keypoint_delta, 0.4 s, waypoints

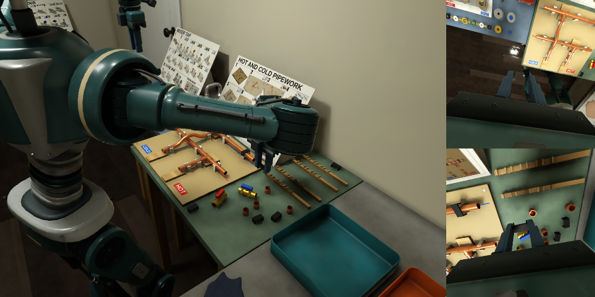R 128 595 748, 0 100 0, 61 0 -79, 30. L -296 321 1059, 0 100 0, 57 0 -82, 30. Base. Camera 683, 0 58 82, 100 -1 0

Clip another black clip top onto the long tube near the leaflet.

R468501570512501470486501531 L500500500500499500500499500 B500500500
